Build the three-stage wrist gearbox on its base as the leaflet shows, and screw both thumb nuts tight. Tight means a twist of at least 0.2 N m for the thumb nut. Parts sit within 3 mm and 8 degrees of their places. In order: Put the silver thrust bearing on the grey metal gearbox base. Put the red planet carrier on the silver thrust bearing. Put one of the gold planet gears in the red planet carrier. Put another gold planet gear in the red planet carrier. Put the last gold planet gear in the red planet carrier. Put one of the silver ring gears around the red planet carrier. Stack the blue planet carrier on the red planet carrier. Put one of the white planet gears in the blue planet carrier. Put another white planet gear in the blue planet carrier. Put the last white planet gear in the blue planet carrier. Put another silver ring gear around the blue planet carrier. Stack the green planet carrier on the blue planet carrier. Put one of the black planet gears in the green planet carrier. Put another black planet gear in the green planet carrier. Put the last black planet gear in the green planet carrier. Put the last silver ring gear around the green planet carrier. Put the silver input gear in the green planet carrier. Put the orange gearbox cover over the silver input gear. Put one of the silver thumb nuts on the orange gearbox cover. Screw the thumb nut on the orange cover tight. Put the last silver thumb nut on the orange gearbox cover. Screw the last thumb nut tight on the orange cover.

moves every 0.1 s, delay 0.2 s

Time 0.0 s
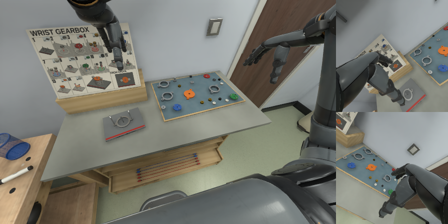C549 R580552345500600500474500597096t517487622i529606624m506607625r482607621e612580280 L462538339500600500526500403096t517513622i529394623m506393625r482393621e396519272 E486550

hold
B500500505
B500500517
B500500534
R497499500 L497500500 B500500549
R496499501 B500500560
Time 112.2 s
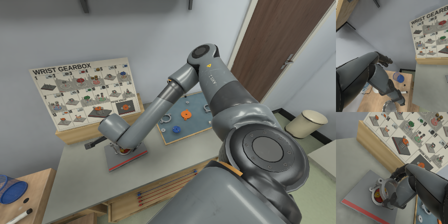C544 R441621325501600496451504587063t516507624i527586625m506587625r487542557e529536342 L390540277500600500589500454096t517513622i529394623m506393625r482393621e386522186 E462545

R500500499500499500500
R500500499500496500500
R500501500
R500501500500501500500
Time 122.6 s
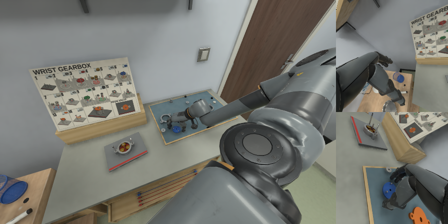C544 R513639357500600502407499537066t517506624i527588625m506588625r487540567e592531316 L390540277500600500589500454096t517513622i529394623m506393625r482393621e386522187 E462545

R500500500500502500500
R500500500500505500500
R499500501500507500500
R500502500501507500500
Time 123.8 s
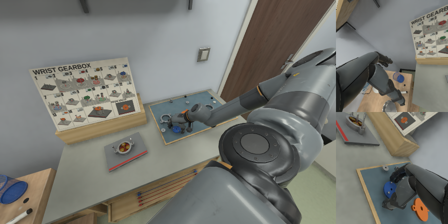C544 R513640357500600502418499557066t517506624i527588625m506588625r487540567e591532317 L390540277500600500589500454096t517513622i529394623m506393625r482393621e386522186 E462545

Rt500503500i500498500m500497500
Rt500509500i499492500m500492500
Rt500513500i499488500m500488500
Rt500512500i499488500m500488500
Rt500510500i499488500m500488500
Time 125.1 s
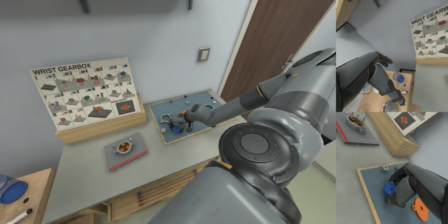C544 R513641357500600502418499557042t517518623i526575624m506577624r487540564e591532317 L390540277500600500589500454096t517513622i529394623m506393625r482393621e386522186 E462545

R500498500r500500497
R500492500
R497485500m500486496r500501497
R487479498500499500500
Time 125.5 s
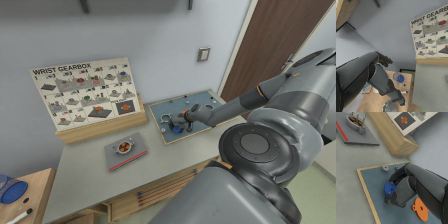C544 R513640357500600502417499556041t517517623i526574625m506576624r487540560e591531317 L390540277500600500589500454096t517513622i529394623m506393625r482393621e386522186 E462545

R477477497500498500500
R466480496501497500500r500501499
R456484495501497500500
R452487495500498500500
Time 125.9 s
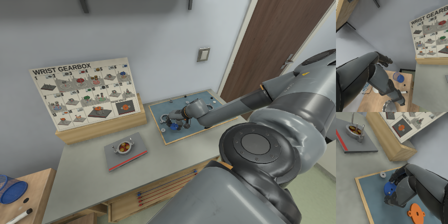C544 R507632356499600502417498555041t517517623i526574625m506576625r487541557e592530314 L390539278500600500589500454096t517513622i529394623m506393625r482393621e386522187 E462545

R451488494500498500500
R452489491501497500500
R453488489501497501500
R454487485500497501500
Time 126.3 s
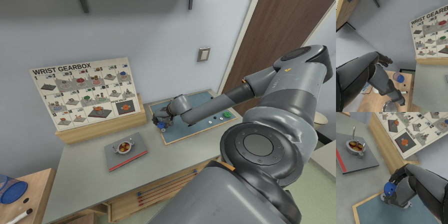C545 R487626354499600502415498552041t517517623i526574625m506576625r487542557e583532324 L390540277500600500589500454096t517513622i529394623m506393625r482393621e386522186 E462545

R455487481500497500500
R458488476501498500500e466500518
R461488472501498501500e467499515
R464488468500497501500e466499512
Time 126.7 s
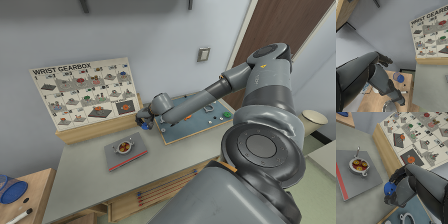C544 R467621347499600502412498548041t517517623i526574625m506576625r487542557e570533334 L390539277500600500589500454096t517513622i529394623m506393625r482393621e386522186 E462545

R467489466500497501500
R470494467501497501500
R474500472
R483508481500498500500
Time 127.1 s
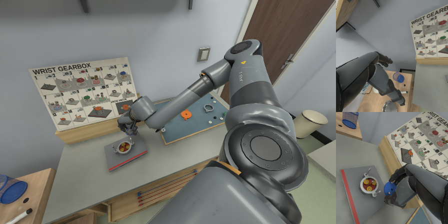C544 R450616334498600503411497545041t517517623i526574625m506576625r487542557e555533340 L390539277500600500589500454096t517513622i529394623m506393625r482393621e386522187 E462545

R491515489
R496519496500499501500
R500518499e493510501
R501511500e498505501
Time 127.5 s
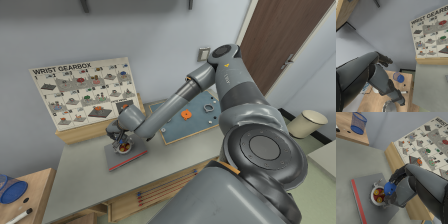C544 R442619325498600504409497542041t517517623i526574625m506576625r487542557e544537343 L390539278500600500589500454096t517513622i529394623m506393625r482393621e386522187 E462545

hold
hold
hold
hold
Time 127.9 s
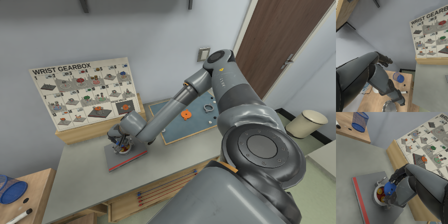C545 R442624324498600504409496542041t517517623i526574625m506576625r487542557e543540343 L390539277500600500589500454096t517513622i529394623m506393625r482393621e386522186 E462545

hold
R501500501
hold
hold
hold
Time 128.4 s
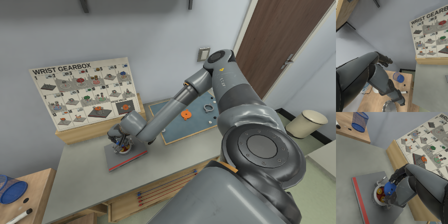C544 R442624325497600504409496542041t517517623i526574625m506576625r487542557e543540343 L390539277500600500589500454096t517513622i529394623m506393625r482393621e386522186 E462545

R500500500
R499502500500501500500
R499504500500502500500
R499504500
R500503500
R500502500
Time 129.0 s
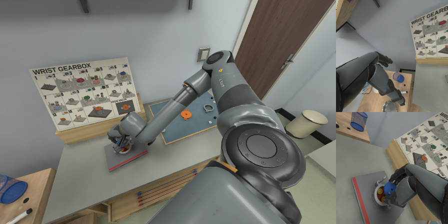C544 R442625325498600504410496543041t517517623i526574625m506576625r487542557e542541343 L390539277500600500589500454096t517513622i529394623m506393625r482393621e386522186 E462545

R500502500
R500504500
R500506500
R500506500
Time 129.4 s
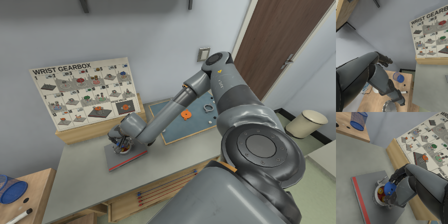C544 R442626325498600504410496543041t517517623i526574625m506576624r487542557e542542343 L390539278500600500589500454096t517513622i529394623m506393625r482393621e386522187 E462545

R500505500
R500505500
R500505500
R500505500
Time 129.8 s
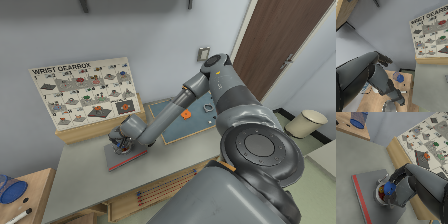C544 R442629325498600504410496543041t517517623i526574625m506576624r487542557e541544343 L390539277500600500589500454096t517513622i529394623m506393625r482393621e386522186 E462545

R500505500
R500505500
R500505500
R500505500
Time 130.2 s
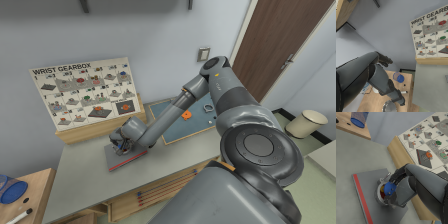C544 R442631325498600504410496543041t517517623i526574625m506576624r487542557e541545344 L390539277500600500589500454096t517513622i529394623m506393625r482393621e386522187 E462545

R499505500
R499505500
R500503500
hold
